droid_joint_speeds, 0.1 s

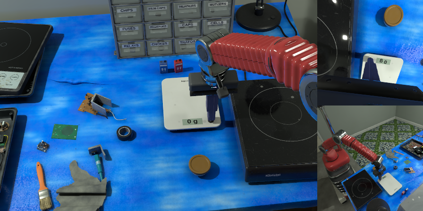R joints -27 52 68 -2 57 28, 664 320 43, 6 0 -100, 0 100 0, 0. Camera -200 457 1036, 68 1 -73, -4 -100 -5

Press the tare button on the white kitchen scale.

[0.00, 0.00, 0.00, 0.00, 0.00, 0.00, 1.00]
